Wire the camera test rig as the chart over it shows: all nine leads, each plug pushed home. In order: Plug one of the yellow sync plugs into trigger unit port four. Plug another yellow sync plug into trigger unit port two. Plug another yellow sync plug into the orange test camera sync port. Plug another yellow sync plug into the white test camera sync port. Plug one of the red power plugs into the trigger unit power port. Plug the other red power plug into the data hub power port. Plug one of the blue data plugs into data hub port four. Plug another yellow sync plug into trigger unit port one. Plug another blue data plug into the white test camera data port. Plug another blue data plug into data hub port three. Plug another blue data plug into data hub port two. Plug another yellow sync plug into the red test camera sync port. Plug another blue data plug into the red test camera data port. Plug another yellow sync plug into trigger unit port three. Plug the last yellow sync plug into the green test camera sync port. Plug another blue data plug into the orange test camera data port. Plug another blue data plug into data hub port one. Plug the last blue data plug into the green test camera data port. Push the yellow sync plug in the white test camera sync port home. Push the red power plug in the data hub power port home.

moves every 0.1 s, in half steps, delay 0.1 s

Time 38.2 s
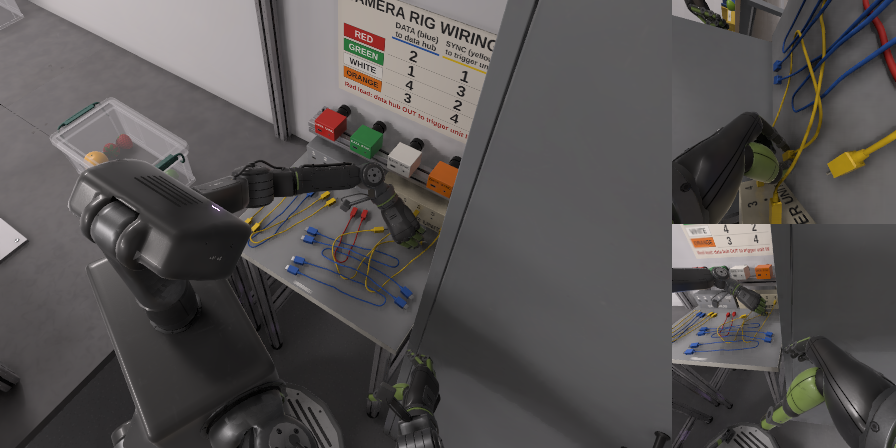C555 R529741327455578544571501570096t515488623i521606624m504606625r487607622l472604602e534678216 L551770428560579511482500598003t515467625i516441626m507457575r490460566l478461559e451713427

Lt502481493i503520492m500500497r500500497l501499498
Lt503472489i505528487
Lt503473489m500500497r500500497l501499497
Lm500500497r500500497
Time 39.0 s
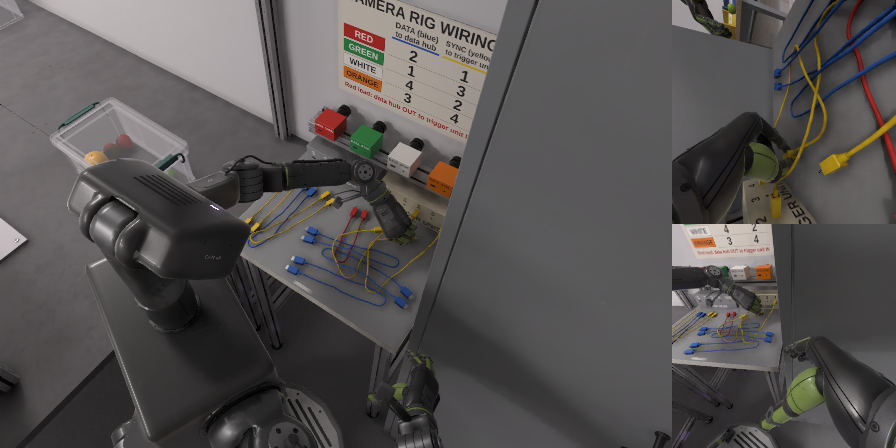C555 R529741327456578544571500570096t515488623i521606624m504606625r487607622l472604602e534678216 L547769428560579511482500598000t515464624i517444626m507457569r490460561l479460555e447712429

hold
L500498500m500500497r500499498l500499498
hold
L490486502m500499498r500499498l500499498
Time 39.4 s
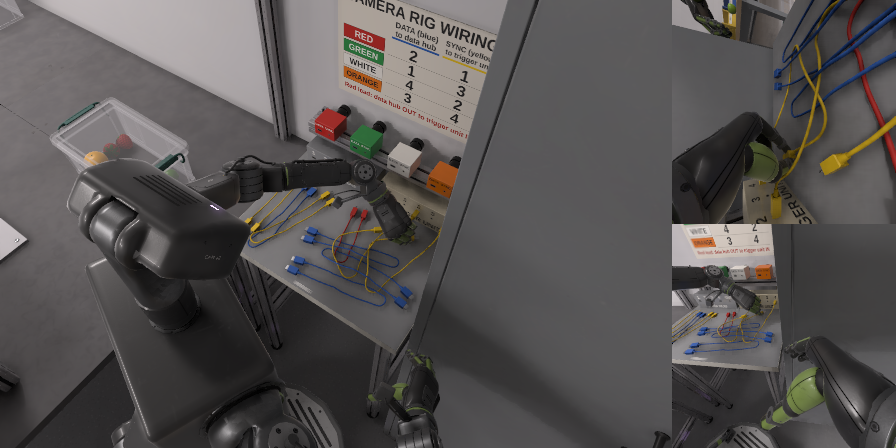C555 R529741327456578544571500570096t515488623i521606624m504606625r487607622l472604602e534678216 L547768428560579511482500598000t515464624i517444626m507456565r490459558l478459552e447712429

L472468505500496500500
L469444505500488500500
L483422497500480500500m500499499r499498499
L502412489500472500500
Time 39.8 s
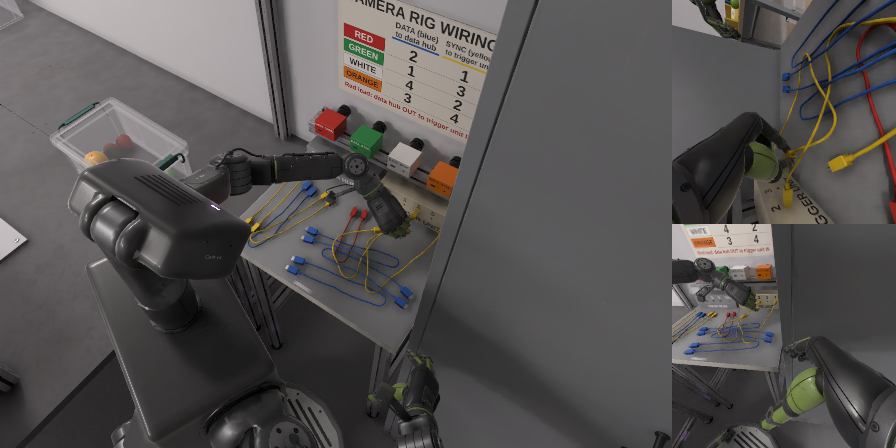C555 R528741327456578544571500570096t515488623i521606624m504606625r487607622l472604602e534678216 L543760429559579515476500597000t515464624i517444626m507455564r490458556l478458551e440710433

L516416484499468498500e487462524
L526424482499466498500
L533432481500464500500
L535436480498462501500
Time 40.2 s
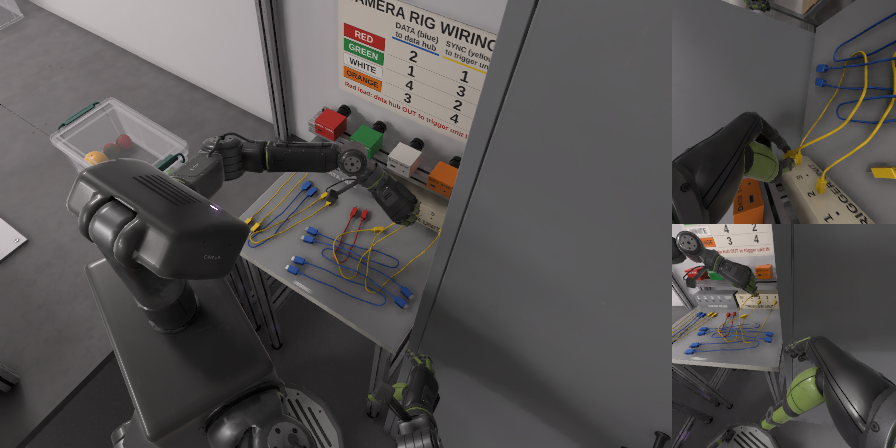C555 R528741327456578544571500570096t515488623i521606624m504606625r487607622l472604602e534678216 L546744427555579527456500590000t515464624i517444626m507455563r489457556l478458551e437702438

L536434478498462501500
L533440481500464500500
L533452491500466497500
L531470505499470498500
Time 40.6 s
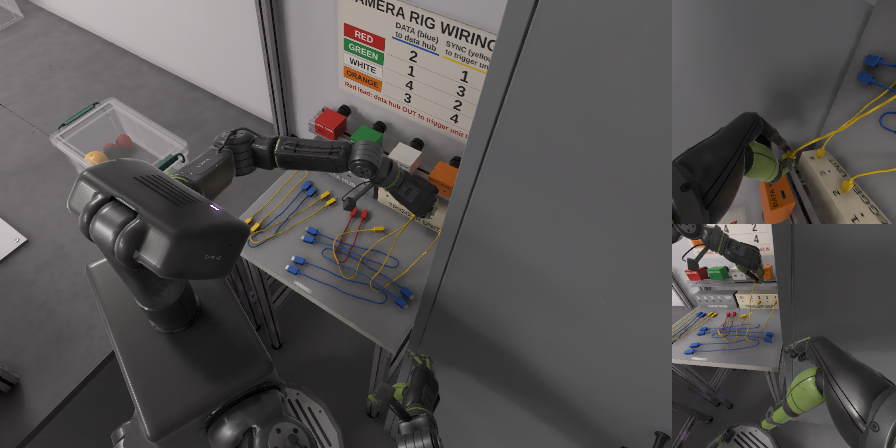C555 R529741327456578544571500570096t515488623i521606624m504606625r487607622l472604602e534678216 L554731423545579541433500574000t514464624i517444626m507455563r489457556l478458551e445698438

L525494519500474500500
L519508523500480500500
L511512519500488500500
L506506513502492499500
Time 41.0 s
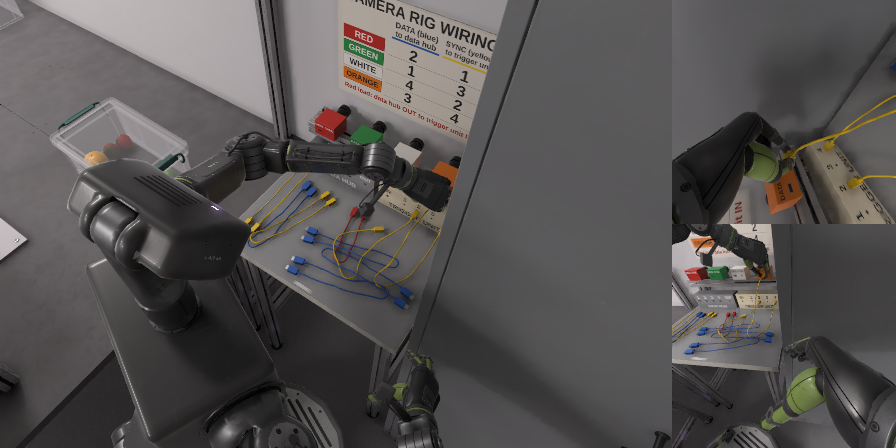C555 R529741327456578544571500570096t515488623i521606624m504606625r487607622l472604602e534678216 L560729427536579549419500559000t514464624i517444626m507455563r489457556l478458551e451699435

hold
hold
hold
hold
hold
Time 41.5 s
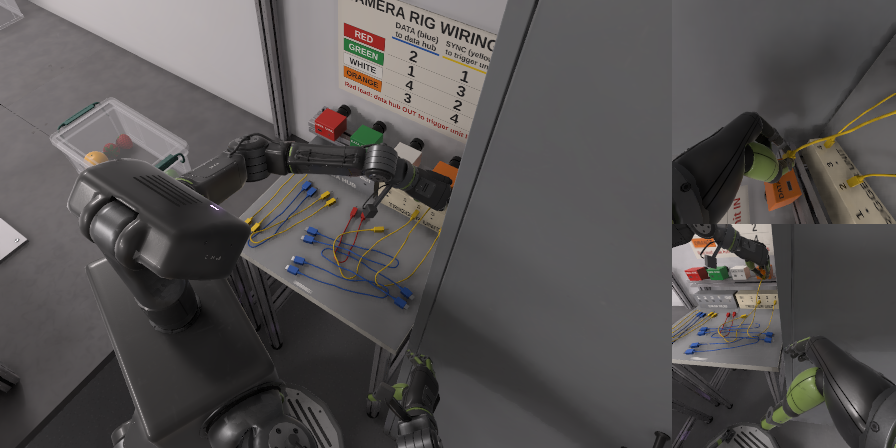C555 R529741327456578544571500570096t515488623i521606624m504606625r487607622l472604602e534678216 L561730428535579551418500557000t514464624i517444626m507455563r489457556l478458551e452699435

L496500501
hold
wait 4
L501496502495494503500
L503496500492488506500
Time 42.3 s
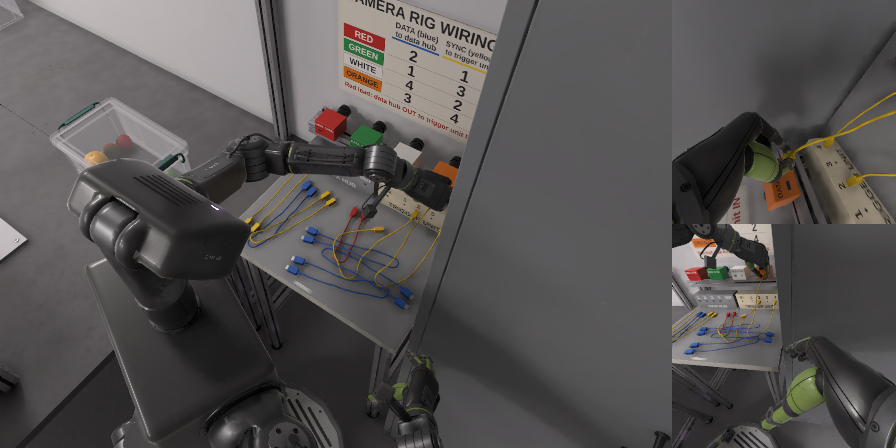C555 R529741327456578544571500570096t515488623i521606624m504606625r487607622l472604602e534678216 L561730428535579551418500557000t514464624i517444626m507455563r489457556l478458551e452699435

L503496500492484506500
L501498502492484506500
hold
hold
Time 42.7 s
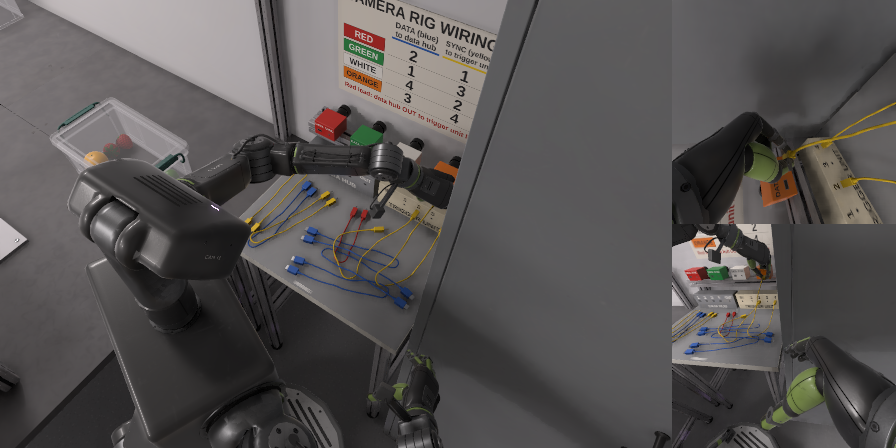C555 R529741327456578544571500570096t515488623i521606624m504606625r487607622l472604602e534678216 L561730428526583549412499548000t514464624i517444626m507455563r489457556l478458551e456699433

hold
hold
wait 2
L500498503495498503500
L501498504490498507500
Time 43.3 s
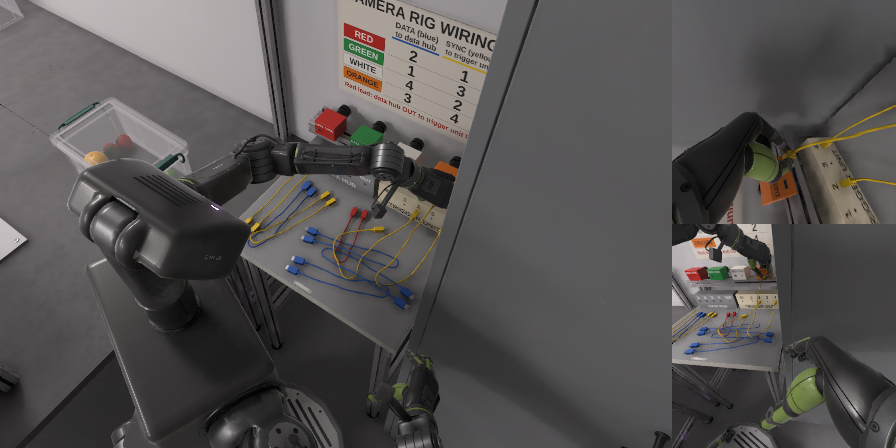C555 R529741327456578544571500570096t515488623i521606624m504606625r487607622l472604602e534678216 L561730428526584549412499547000t514464624i517444626m507455563r489457556l478458551e456699433

L501496504487498506500
L502496503487498506500
L500498503
L498498504
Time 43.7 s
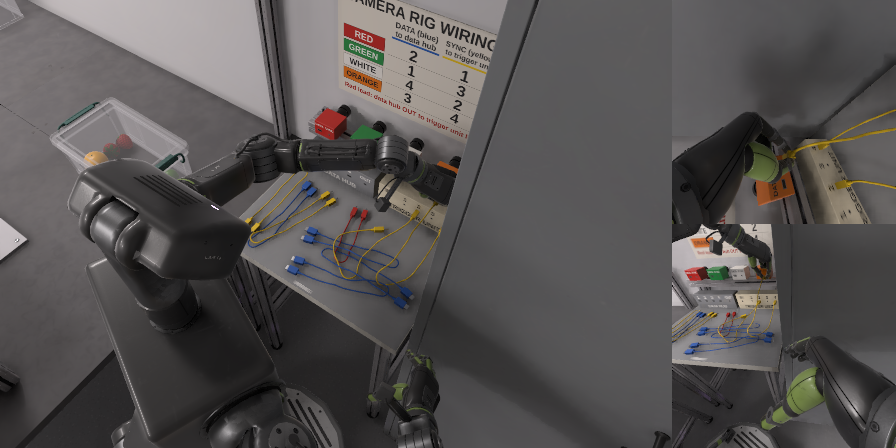C555 R529741327456578544571500570096t515488623i521606624m504606625r487607622l472604602e534678216 L562730429520589542411499546000t514464624i517444626m507455563r489457556l478458551e458698432

L499498506
L502498506500500500500
L503498508
L504498509
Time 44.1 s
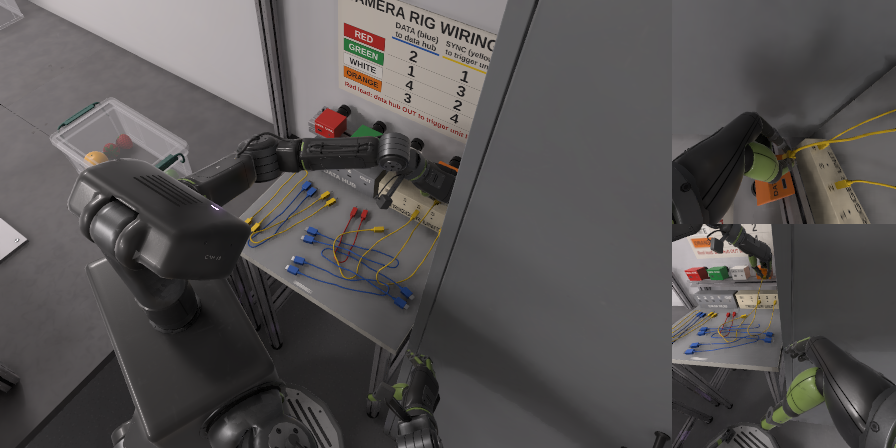C555 R529741327456578544571500570096t515488623i521606624m504606625r487607622l472604602e534678216 L562730430520589541411498546000t514464624i517444626m507455563r489457556l478458551e459697432

L503496508500500500500
hold
hold
hold
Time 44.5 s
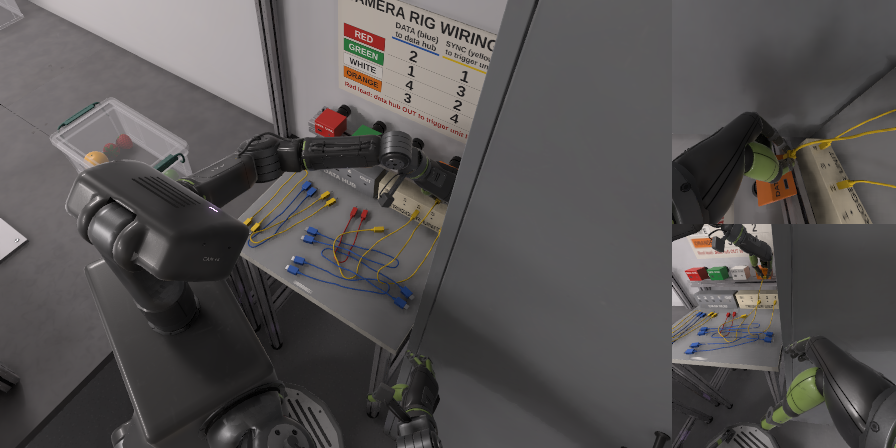C555 R528741327456578544571500570096t515488623i521606624m504606625r487607622l472604602e534678216 L563730430519589541411498546000t515465624i517444626m507455563r489457556l478458551e460697432

L499500506
hold
hold
hold
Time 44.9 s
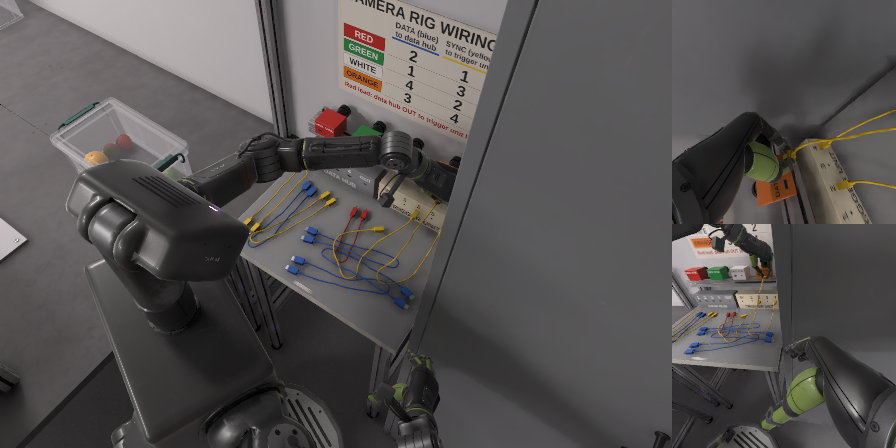C555 R529741327456578544571500570096t515488623i521606624m504606625r487607622l472604602e534678216 L563730430519589540411498546000t516465624i517444626m507455563r489457556l478458551e460697432

hold
L496498501
L493498497
L490500492
L489498488
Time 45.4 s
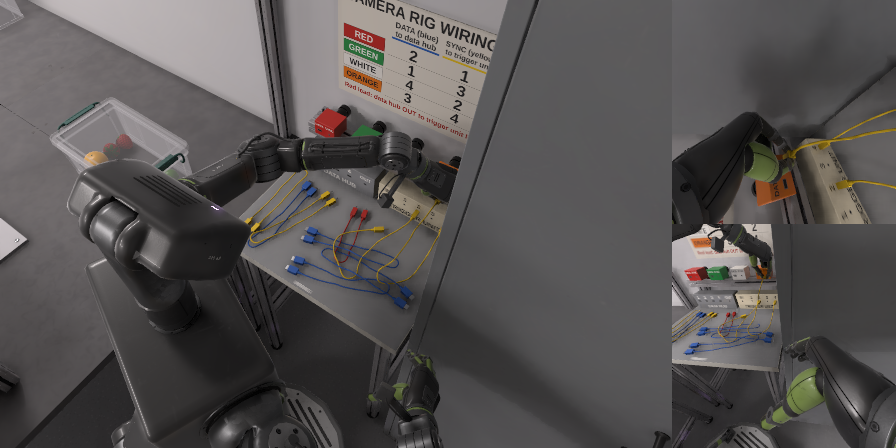C555 R529741327455578544571500570096t515488623i521606624m504606625r487607622l472604602e534678216 L563730430519589541411498546000t515464624i517444626m507455563r489457556l478458551e459697432

hold
hold
hold
hold
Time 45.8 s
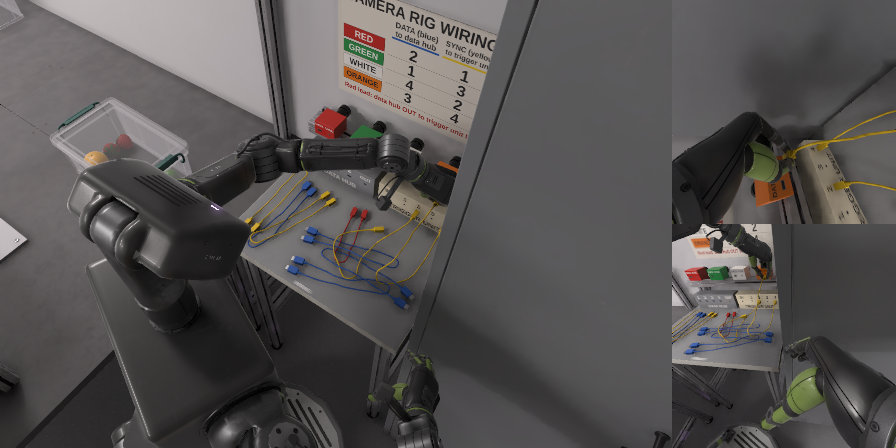C555 R529741327456578544571500570096t515488623i521606624m504606625r487607622l472604602e534678216 L562730429519589541411498546000t515464624i517444626m507455563r489457556l478458551e459697432

hold
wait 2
L497496502493504505500
L499494506489508508500
L502494506
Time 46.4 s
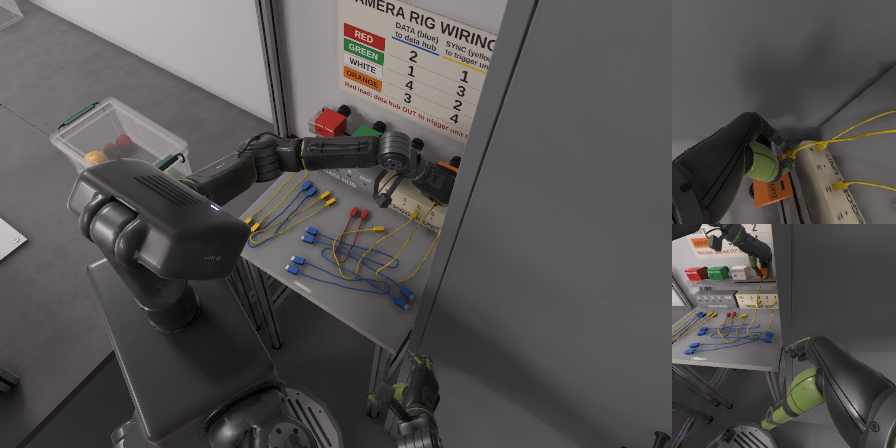C555 R529741327456578544571500570096t515488623i521606624m504606625r487607622l472604602e534678216 L562730429518591538412498548000t515464624i517444626m507455563r489457556l478458551e459697432

L501496504
L501498504
L502496506
L502496506
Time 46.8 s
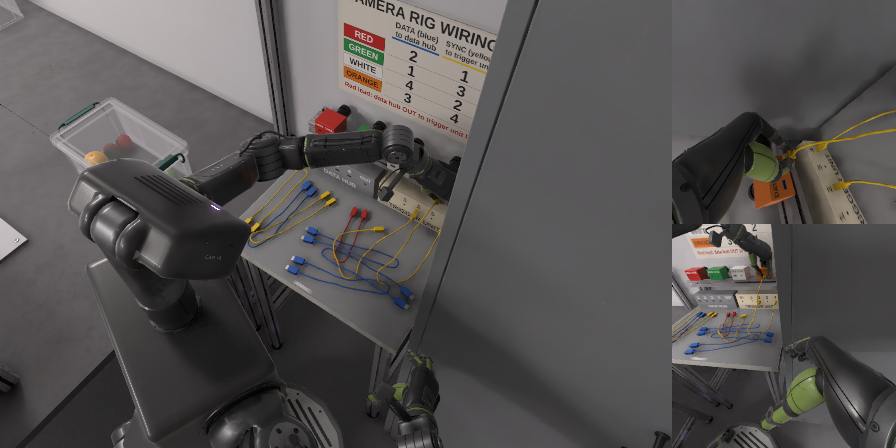C555 R529741327456578544571500570096t515488623i521606624m504606625r487607622l472604602e534678216 L563730430517592536413497549000t515464624i517444626m507455563r489457556l478458551e460696432

L501498509
hold
L500498507500500500500
hold
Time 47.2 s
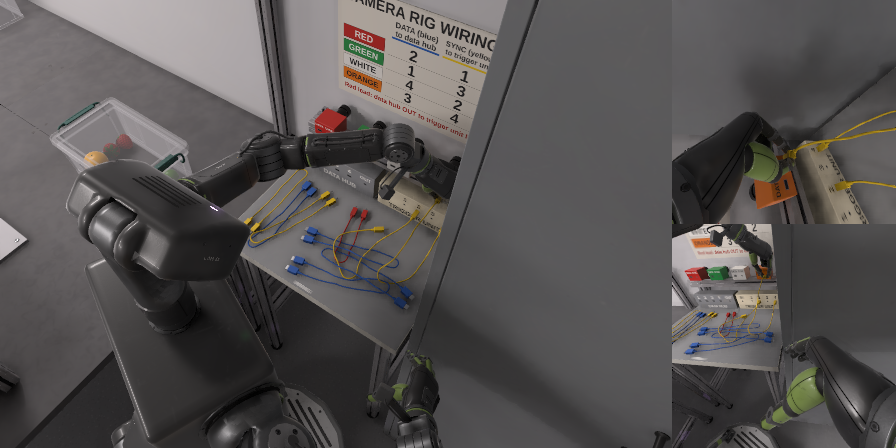C555 R528741327456578544571500570096t515488623i521606624m504606625r487607622l472604602e534678216 L563729431517592535413498549000t515464624i517444626m507455563r489457556l478458551e461696432

L499500506
hold
hold
hold
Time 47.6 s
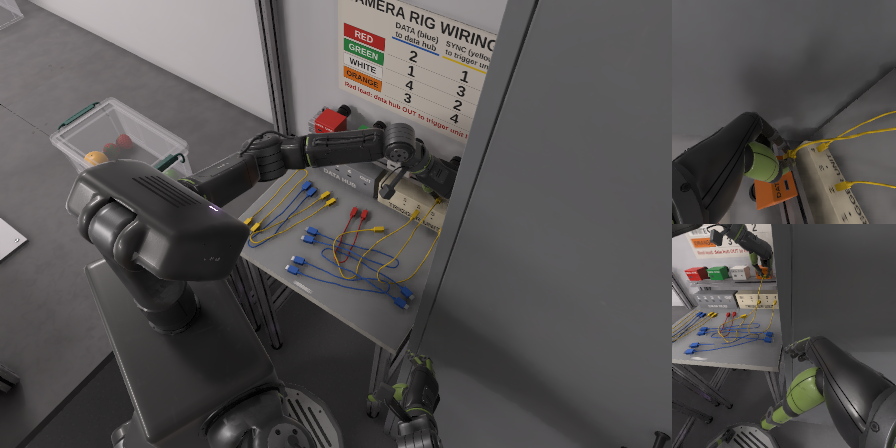C555 R529741327456578544571500570096t515488623i521606624m504606625r487607622l472604602e534678216 L563729430517592535413498550000t515464624i517444626m507455563r489457556l478458551e461695431

hold
L497500507
L496502508503504498500t503469486i505531484
L494502509505510497500t503468485i505532482
L498502514505510497500i506533482
L503502522503508498500
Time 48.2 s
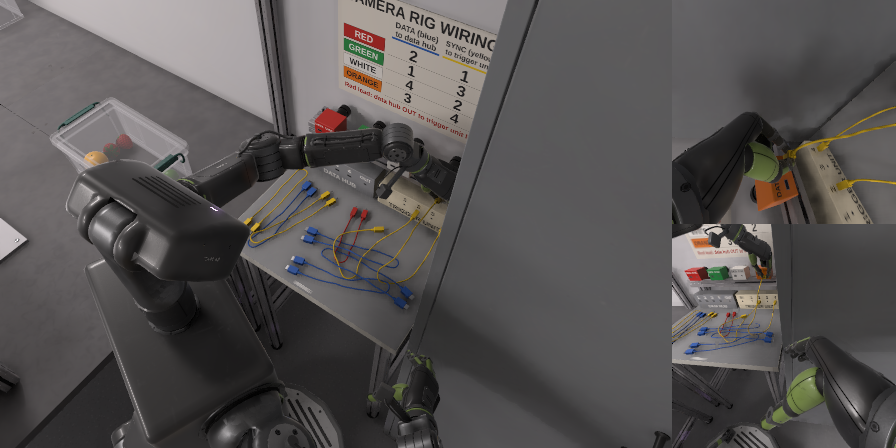C555 R528741327456578544571500570096t515488623i521606624m504606625r487607622l472604602e534678216 L563730431520591536416498554000t515464624i517444626m507455563r489457556l478458551e460696432

L507502527502508499500
L507504534502508499500
L509508540502506499500
L510510539500504500500
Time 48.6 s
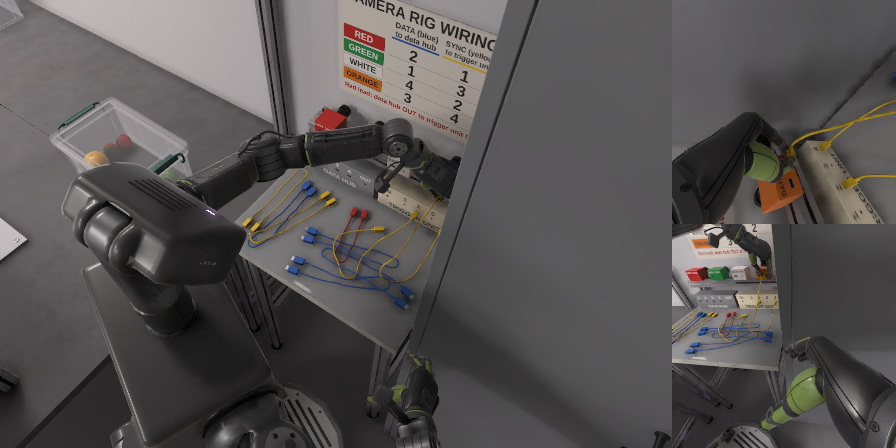C555 R528741326456578545571500570096t515488623i521606624m504606625r487607622l472604602e534678216 L564729434523591535419498559000t518464624i516445626m507455563r489457556l478458551e461695432

L504502517500504500500
L499494508t502470486i506529484
hold
L499496506502498499500
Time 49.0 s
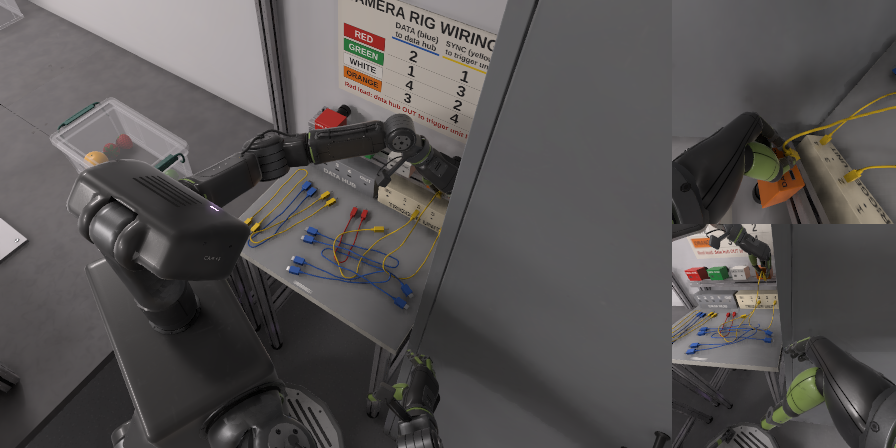C555 R529741327456578544571500570096t515488623i521606624m504606625r487607622l472604602e534678216 L565731436523591534421498561000t518463624i517447625m507455563r489457556l478458551e462695431

L498494494502490499500
L495494482502484499500
L495496482502488499500
hold
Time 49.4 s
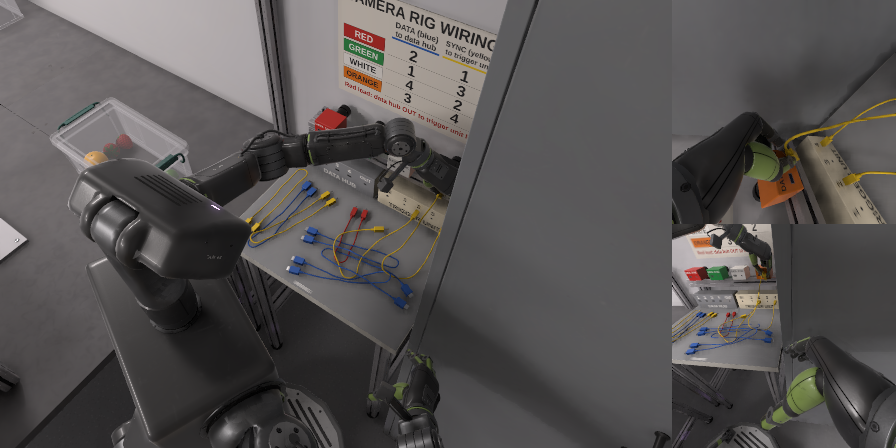C555 R529741327455578544571501570096t515488623i521606624m504606625r487607622l472604602e534678216 L565730434521591536416498555000t518463624i516446626m507455563r489457556l478458551e462695431

hold
hold
hold
hold
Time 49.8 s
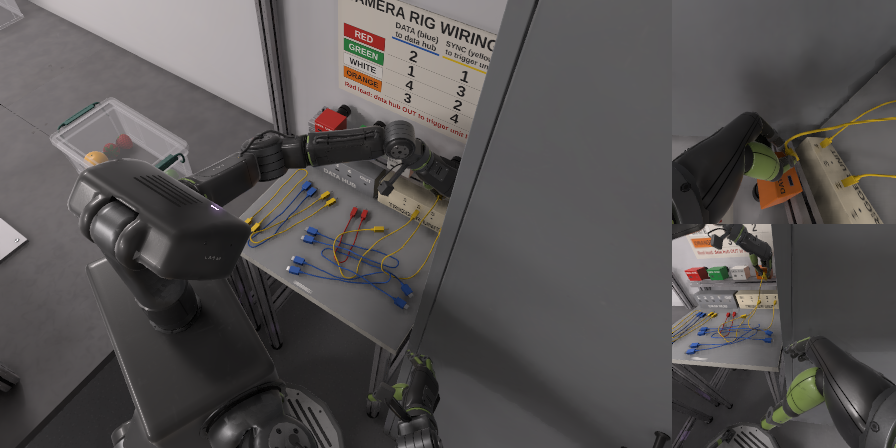C555 R529741327456578544571500570096t515488623i521606624m504606625r487607622l472604602e534678216 L565730434521591537416498554000t519463624i516446626m507455563r489457556l478458551e461695431

hold
hold
hold
hold
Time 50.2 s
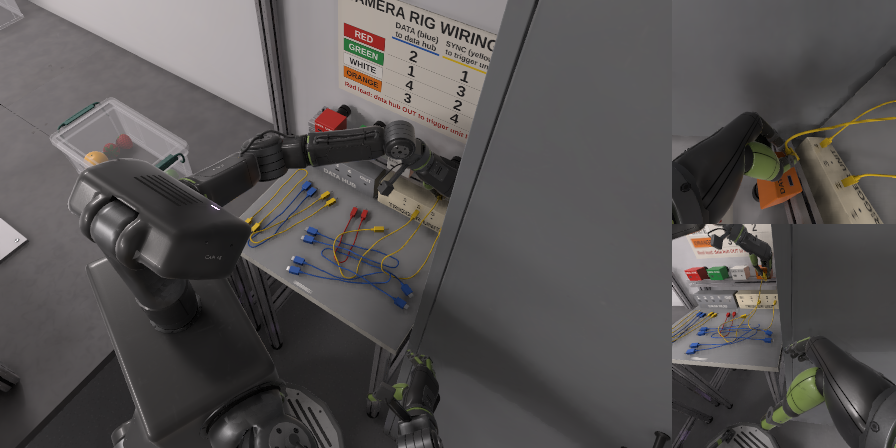C555 R529741327456578544571500570096t515488623i521606624m504606625r487607622l472604602e534678216 L565730434521591537416498554000t520462624i516446626m507455563r489457556l478458551e461695431

Lt498470485i506530483
hold
hold
hold
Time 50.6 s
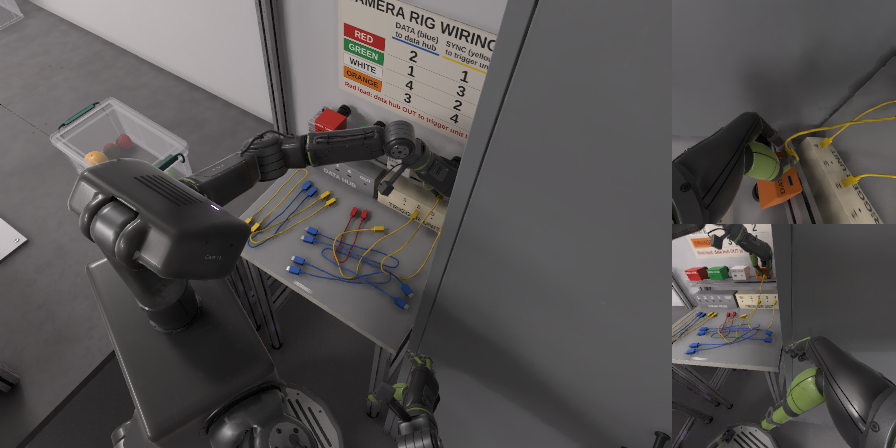C555 R529741327456578544571500570096t515488623i521606624m504606625r487607622l472604602e534678216 L565730434521591537416498554000t519462624i516446626m507455563r489457556l478458551e461695431

hold
hold
Lt506470485i506531482
hold
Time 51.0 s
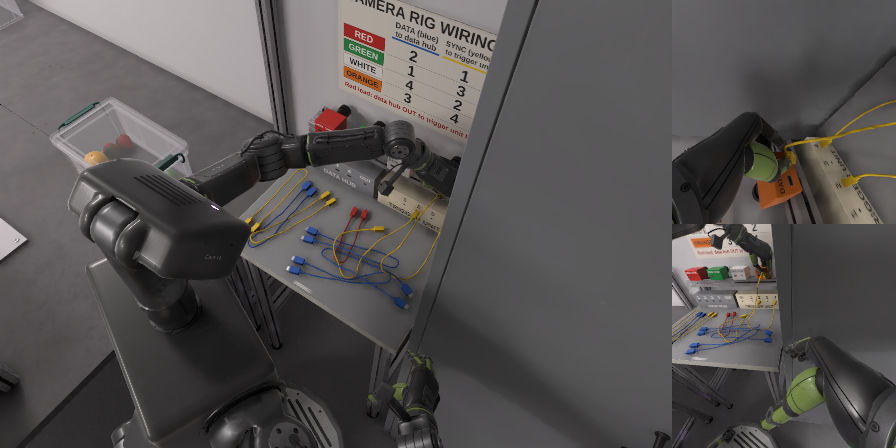C555 R529741327456578544571500570096t515488623i521606624m504606625r487607622l472604602e534678216 L565730434521591537416497554000t509461623i517447625m507455563r489457556l478458551e461695431

Lt515471486i505529484
hold
Lt518470486i505527485
hold
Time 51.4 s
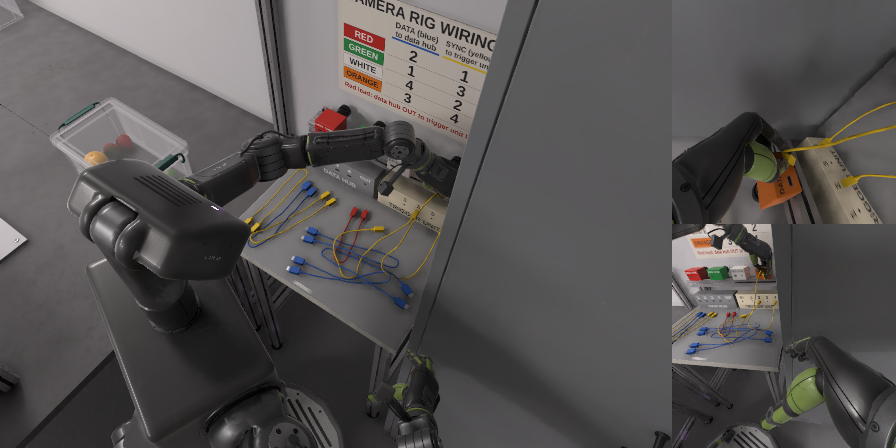C555 R529741327456578544571500570096t515488623i521606624m504606625r487607622l472604602e534678216 L565730434521591537416498554000t506461623i518448625m507455563r489457556l478458551e461696431

Lt519470485
hold
Lt521469484
hold
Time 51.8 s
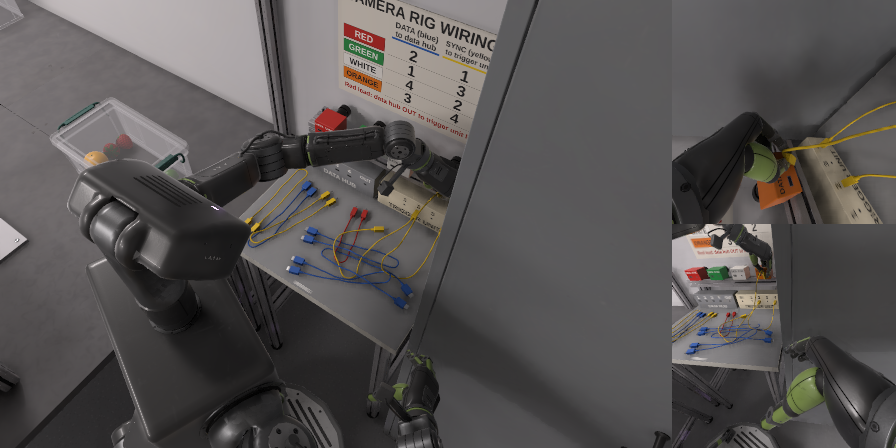C555 R529741327456578544571500570096t515488623i521606624m504606625r487607622l472604602e534678216 L565730434521591537416498554000t507462623i517447625m507455563r489457556l478458551e461695431

hold
hold
hold
Lt493480491i504522488
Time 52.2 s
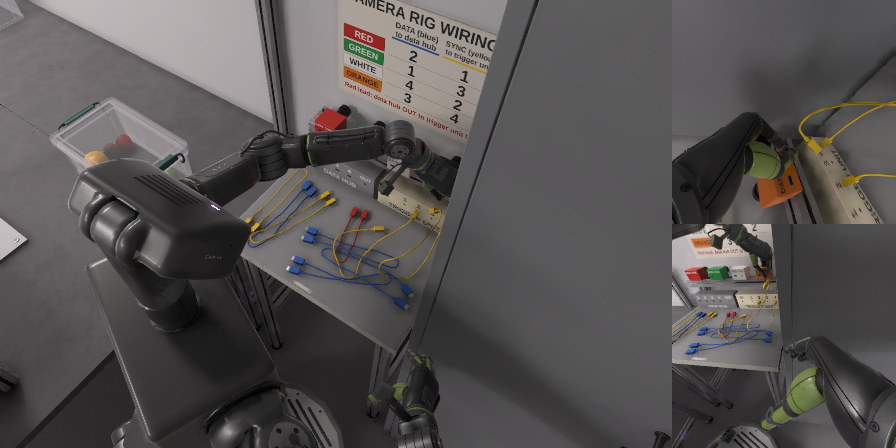C555 R529741327456578544571500570096t515488623i521606624m504606625r487607622l472604602e534678216 L565730434521591537416498554000t529449618i518458621m507455563r489457556l478458551e461695431

Lt489488495i503515491
Lt485512508i498490506m499502511r501503511l501503509
L495500496i498490505
L490504490t486509505
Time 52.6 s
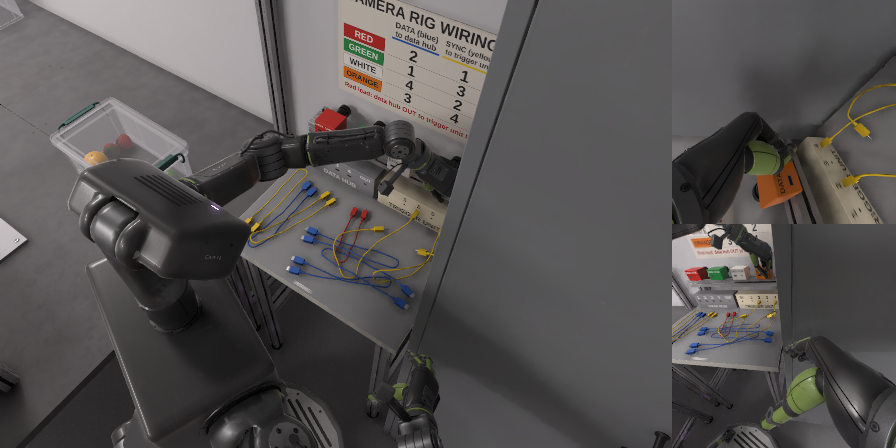C555 R529741327456578544571500570096t515488623i521606624m504606625r487607622l472604602e534678216 L565730434521591537416498554000t528449620i518454624m506457569r490459561l479460555e461695431

L484508484t488503501i500502499r500500502l500500501
L480516478t488506502i500497501
L473534472502502496500l501500500
L468552469504502495500t488503502i500499500l500500501e463528506
